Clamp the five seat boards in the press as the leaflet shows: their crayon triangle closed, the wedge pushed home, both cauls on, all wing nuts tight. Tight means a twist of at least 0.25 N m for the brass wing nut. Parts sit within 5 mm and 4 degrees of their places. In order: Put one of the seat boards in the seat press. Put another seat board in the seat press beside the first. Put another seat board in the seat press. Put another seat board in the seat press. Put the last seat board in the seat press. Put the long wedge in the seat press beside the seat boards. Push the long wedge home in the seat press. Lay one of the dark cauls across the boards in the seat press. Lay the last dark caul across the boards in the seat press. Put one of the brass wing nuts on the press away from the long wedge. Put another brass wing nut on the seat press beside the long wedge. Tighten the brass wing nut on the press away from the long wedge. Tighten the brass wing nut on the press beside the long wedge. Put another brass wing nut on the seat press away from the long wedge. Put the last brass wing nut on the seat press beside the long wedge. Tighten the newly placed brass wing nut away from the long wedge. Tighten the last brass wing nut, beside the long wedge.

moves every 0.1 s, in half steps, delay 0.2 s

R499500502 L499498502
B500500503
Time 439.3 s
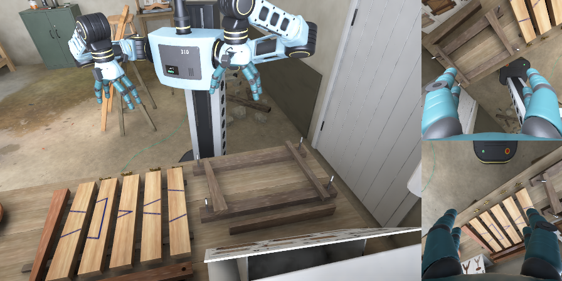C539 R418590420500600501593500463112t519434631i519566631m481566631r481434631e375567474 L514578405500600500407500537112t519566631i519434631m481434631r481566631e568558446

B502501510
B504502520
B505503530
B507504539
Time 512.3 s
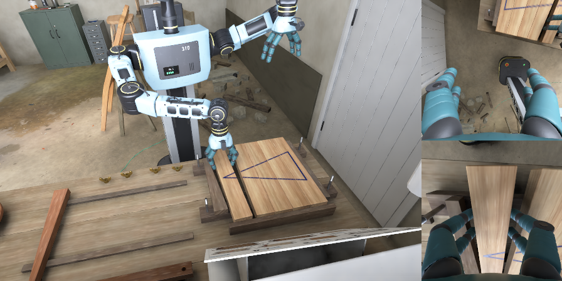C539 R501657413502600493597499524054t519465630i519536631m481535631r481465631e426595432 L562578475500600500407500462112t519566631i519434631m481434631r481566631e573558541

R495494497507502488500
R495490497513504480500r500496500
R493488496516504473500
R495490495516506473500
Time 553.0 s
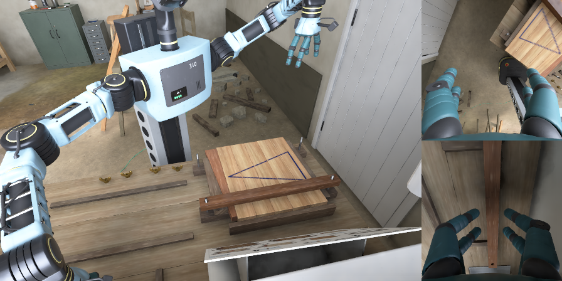C539 R426647291501600499515499401040t519472631i519528631m481528631r481473631e388585357 L578578463500600500430500428112t519566631i519434631m481434631r481566631e562557529

hold
R498512501t500495500i500505500m500505500r500494500
R498528499
R498550499
R500564500
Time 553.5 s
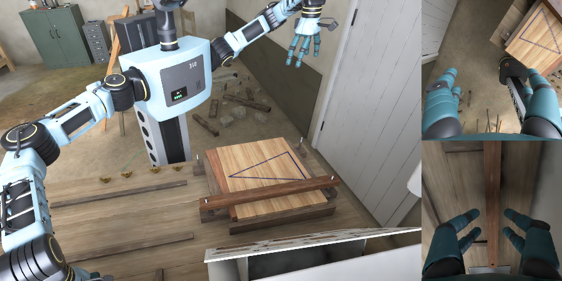C539 R427647291501600499515499401041t519472631i519529631m481529631r481472631e388585357 L578578463500600500430500428112t519566631i519434631m481434631r481566631e562557529

R498560501
R499546502
R499530502
R501522504
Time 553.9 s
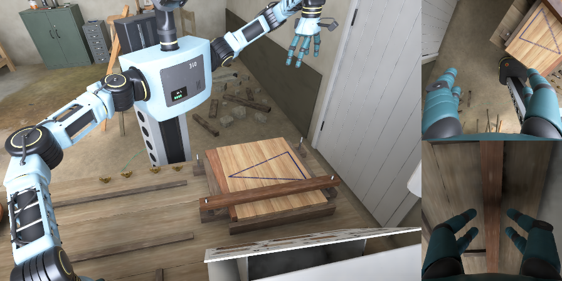C539 R427658291501600499515499401049t519467631i519533631m481533631r481467631e390588356 L578578463500600500430500428112t519566631i519434631m481434631r481566631e562557529

R501512504
R501506502
hold
hold
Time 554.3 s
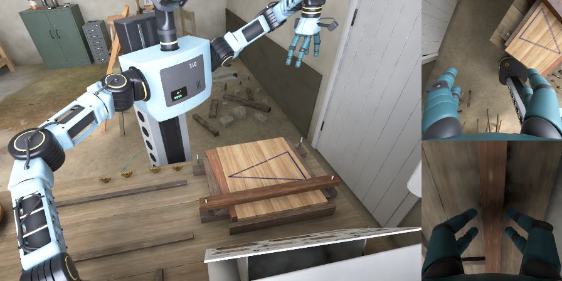C539 R427662291501600499515499401049t519467631i519533631m481533631r481467631e390589356 L578578463500600500430500428112t519566631i519434631m481434631r481566631e562557529

hold
Rt500512500i500488500m500488500r500512500
hold
Rt500512500i500488500m500488500r500512500
Rt500505500i500493500m500490500r500510500
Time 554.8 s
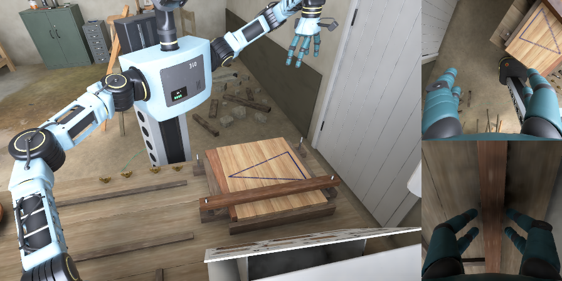C539 R427663291501600499515499401040t519472631i519529631m481529631r481471631e391589356 L578578463500600500430500428112t519566631i519434631m481434631r481566631e562557529

Rt499500500i500501500m500501500r500504500
Rt500507498i500490497m500491497r500508498
Rt500518493i500473489m500474489r500524490
Rt500527487i500459478m500460478r500537479
Rt500529485i500458474m500458475r500540475
Ri500459475r500539476
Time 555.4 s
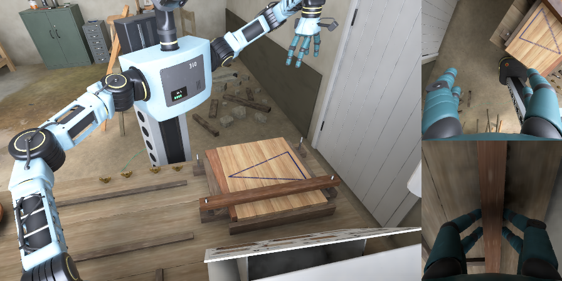C539 R427663291501600499515499401027t519479631i519522631m481522631r481479631e391589356 L578578463500600500430500428112t519566631i519434631m481434631r481566631e562557529

R501490502t500527486
R501476504
R501452504
R502422506
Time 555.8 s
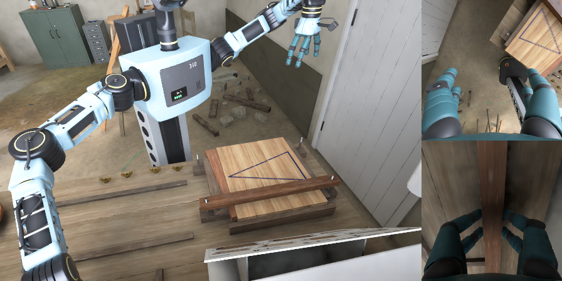C539 R427663291501600499515499401025t518481630i519522631m481522631r481480630e390589356 L578578463500600500430500428112t519566631i519434631m481434631r481566631e562557529

R500398515
R498388532
R491400560
R483426591
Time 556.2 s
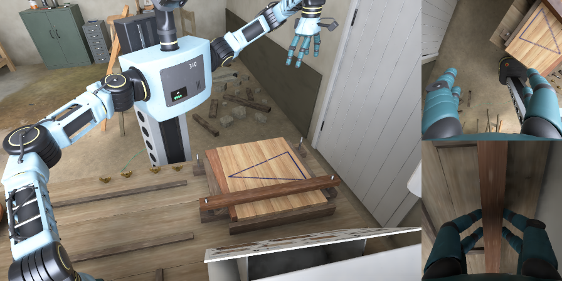C539 R427651292501600499515499401025t518481630i519522631m481522631r481480630e388586357 L578578463500600500430500428112t519566631i519434631m481434631r481566631e562557529

R479450617
R480462629e423478568
R495468632
R514474624
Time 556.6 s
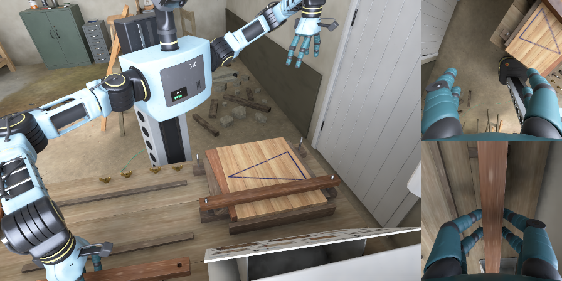C539 R425637305501600498515497401025t518481630i519522631m481522631r481480630e376580365 L578578463500600500430500428112t519566631i519434631m481434631r481566631e562557529

R539480618
R564488611
R581494605
R591498596502498499500
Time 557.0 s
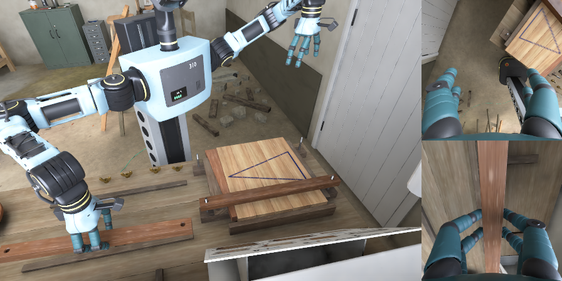C539 R426632327501600497515497401025t518481630i519522631m481522631r481480630e367578376 L578578463500600500430500428112t519566631i519434631m481434631r481566631e562557529

R597500592
R602498595
R602496597
R600496596502498499500
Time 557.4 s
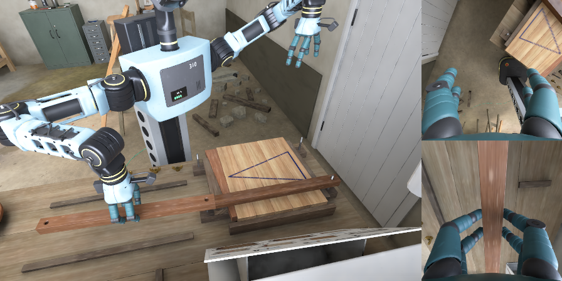C539 R442632344500600498515498401025t518481630i519522631m481522631r481480630e370578371 L578578463500600500430500428112t519566631i519434631m481434631r481566631e562557529

R599496592
R599498592e611520434
R599496592501498498500t500526488i500458474
R601496591
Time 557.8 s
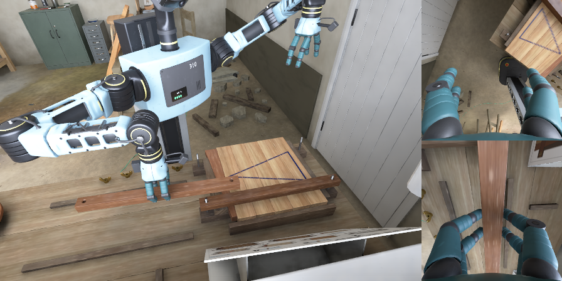C539 R460632361500600498516498401025t518481630i519522631m481522631r481480630e384583359 L578578463500600500430500428112t519566631i519434631m481434631r481566631e562557529

R601494593
R601494591
R601494591501498498500e646508488
R598494588e644502504
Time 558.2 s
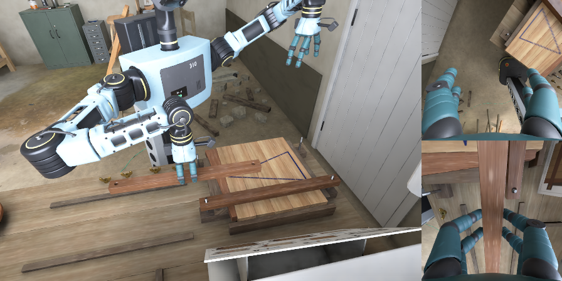C539 R478631376500600498517498401025t518481630i519522631m481522631r481480630e407586350 L579578463500600500430500428112t519566631i519434631m481434631r481566631e562557529

R598494588e641502517
R598496588e638500530
R598496590501498498500e633496542
R597498592
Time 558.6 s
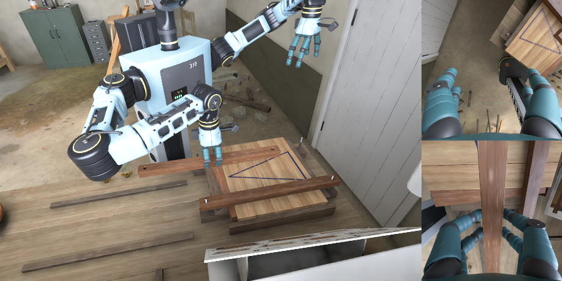C539 R496631392500600498517498402025t518481630i519522631m481522631r481480630e433587349 L579578464500600500430500428112t519566631i519434631m481434631r481566631e562557529

R595498595
R595502593501498498500
R589508588
R583520581
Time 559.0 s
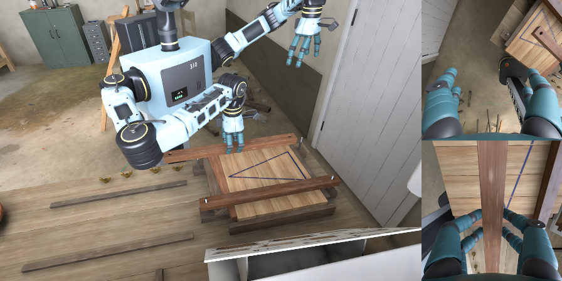C539 R513631407500600499518499402025t518481630i519522631m481522631r481480630e457587358 L579578464500600500430500428112t519566631i519434631m481434631r481566631e562558529

R564528564
R540536541
R517532518
R504518507
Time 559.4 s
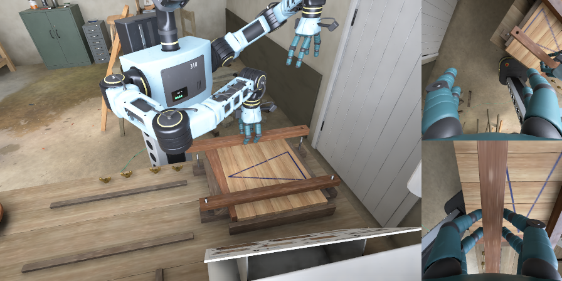C539 R529634422500600499519499402025t518481630i519522631m481522631r481480630e472587371 L579578464500600500430500428112t519566631i519434631m481434631r481566631e562558529

hold
hold
hold
hold
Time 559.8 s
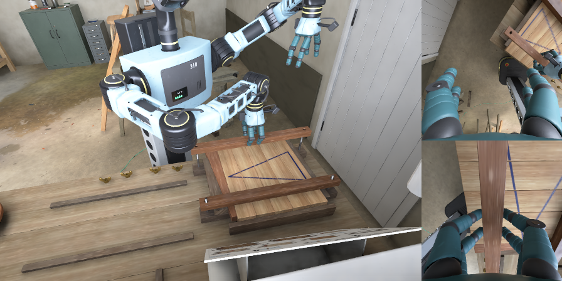C539 R531638424501600499519499402025t518481630i519522631m481522631r481480630e474589373 L579578464500600500430500428112t519566631i519434631m481434631r481566631e562557529

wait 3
R496498499
R493498498
hold
hold
R498498501
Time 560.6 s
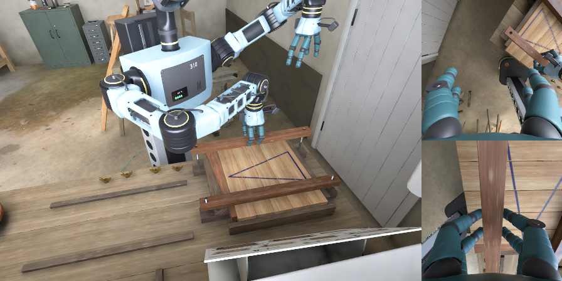C539 R531638424501600499519499402025t518481630i519522631m481522631r481480630e474590373 L579578464500600500430500428112t519566631i519434631m481434631r481566631e562558529

hold
hold
R499504502
R499512504500498500500
R499520504
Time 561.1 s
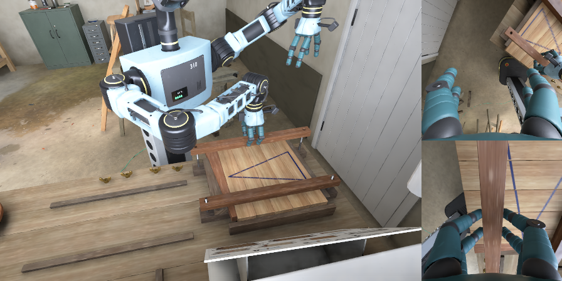C539 R531638424501600499519499402025t518481630i519522631m481522631r481480630e474590373 L579578464500600500430500428112t519566631i519434631m481434631r481566631e562558529

R499520502
R498518499
R498514499t500525489i499458473m499459474r499539476
hold
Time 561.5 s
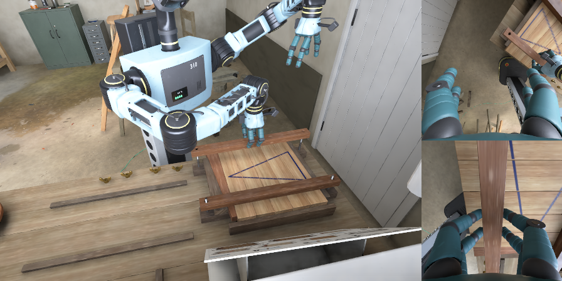C539 R531642425501600499520499402025t518481630i519522631m481522631r481480630e474591374 L579578464500600500430500428112t519566631i519434631m481434631r481566631e562558529

hold
hold
hold
hold
R496500501
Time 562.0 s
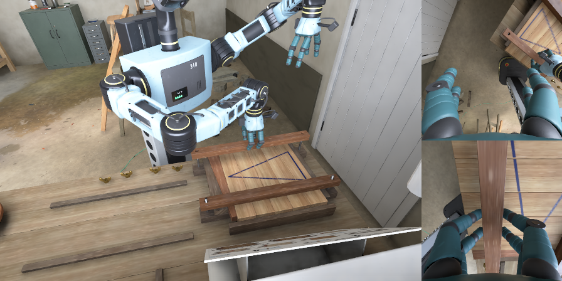C539 R531644425501600499520499402025t518480630i519522631m481521631r481480630e474592373 L579578464500600500430500428112t519566631i519434631m481434631r481566631e562558529

R498504501e500496500
R498508501
R498510501
R496510501
R498510501
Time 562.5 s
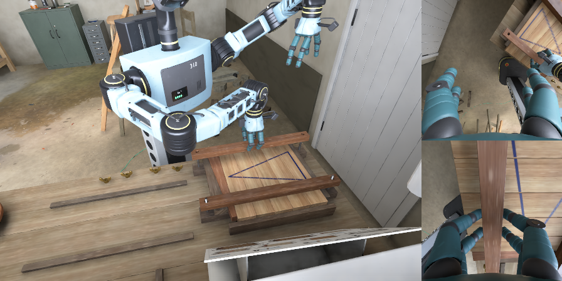C539 R531645425501600499520499402025t518480630i519522631m481521631r481480630e474592374 L579578464500600500430500428112t519566631i519434631m481434631r481566631e562557529

R499510502
R499510502
R498510501
R498512501
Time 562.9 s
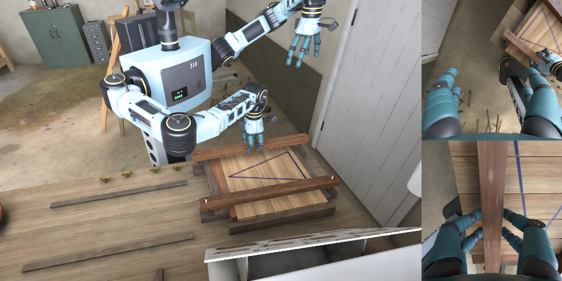C539 R531647425501600499520499402025t518480630i519522631m481521631r481480630e474593374 L579578464500600500430500428112t519566631i519434631m481434631r481566631e562557529

R498512501
R499516502
R499514502
R499512502
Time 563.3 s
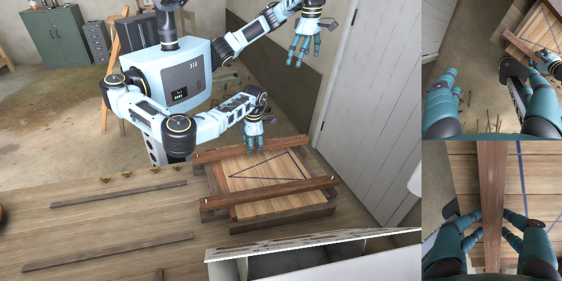C539 R531650425501600499520499402025t518480630i519521631m481521631r481480630e474594374 L579578464500600500430500428112t519566631i519434631m481434631r481566631e562557529

hold
R500498500
hold
R499490502
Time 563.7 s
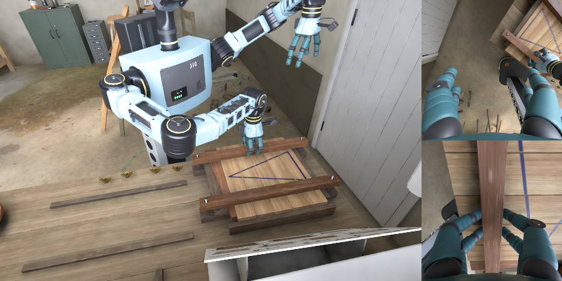C539 R531651425501600499520499402025t518480630i519521631m481521630r481480630e474595374 L579578464500600500430500428112t519566631i519434631m481434631r481566631e562557529

R499494502499500498500
hold
hold
R499494502t500517494i499470486m499471486r499528487
R501490502t500504499i500492498m500493498r500507498
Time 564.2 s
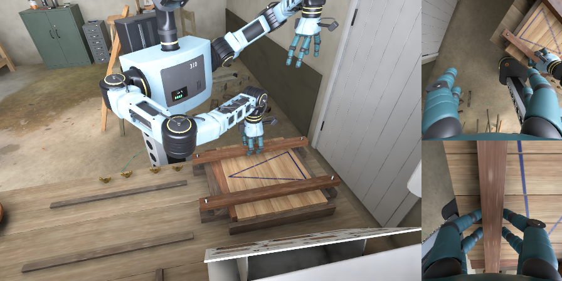C539 R531651425501600499519499402025t518480630i519521631m481521630r481480630e474595374 L579578464500600500430500428112t519566631i519434631m481434631r481566631e562557529

R500486500500500500500t500498500i500502500m500502500r500498500
R500484500t500496500i500503500m500503500r500496500
R500482500t500495500i500505500m500505500r500494500
R495478495t500494500i500505500m500505500r500494500
R480470478500496500500t500496500i500503500r500496500
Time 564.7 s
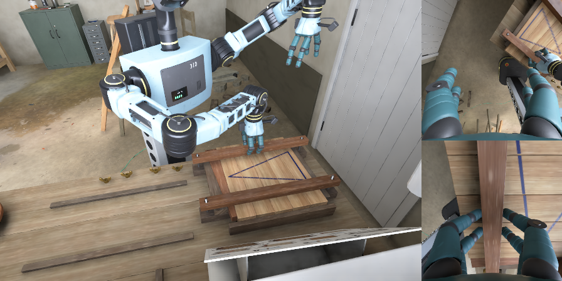C539 R531649425501600499519499402030t518478631i519524631m481524631r481477631e474594374 L579578464500600500430500428112t519566631i519434631m481434631r481566631e562557529

R464460458500492500500m500501500
R445460434500486500500
R432466414500484500500
R424476406501484502500
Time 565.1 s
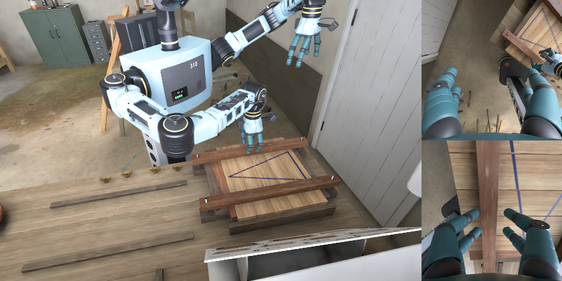C539 R529644422501600499521499402039t518472631i519528631m481528631r481472631e471592371 L579578464500600500430500428112t519566631i519434631m481434631r481566631e562557529

R421480403501482502500e404488434
R418482402501482502500e398486442
R418480400501482502500e391480448
R419480397499482502500e387486457
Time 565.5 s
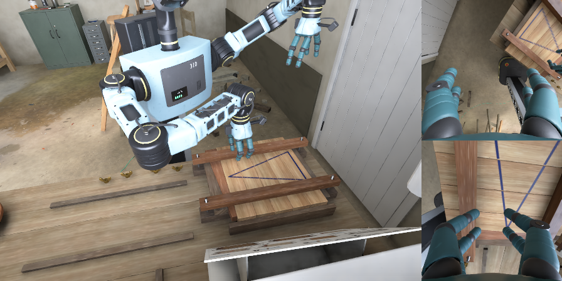C539 R517639406502600499531499405039t518472631i519528631m481528631r481472631e456590358 L579578464500600500430500428112t519566631i519434631m481434631r481566631e562557529

R421480397499482502500e388486467
R427478395499482504500
R431476394501482504500
R435476393501482502500
